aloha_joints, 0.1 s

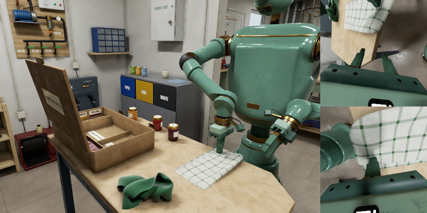R joints 83 6 -113 81 102 -76 12, 426 3 14, 0 0 -100, 100 0 0, 0. L joints 14 51 -57 134 20 -74 0, 363 160 51, 64 -24 -73, -75 0 -66, 50. Torso joints 388. Base. Camera 1127 390 438, -65 -70 -30, -73 68 1
[0.246, 0.890, -0.996, 2.337, 0.355, -1.298, 0.006, 0.45, 1.443, 0.097, -1.976, 1.419, 1.781, -1.332, 0.203, 0.00, 0.388, 0.000, 0.000, 0.000]

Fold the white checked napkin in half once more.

[0.246, 0.890, -0.996, 2.337, 0.356, -1.299, 0.006, 0.45, 1.442, 0.106, -1.976, 1.420, 1.780, -1.331, 0.196, 0.00, 0.387, 0.000, 0.000, 0.000]
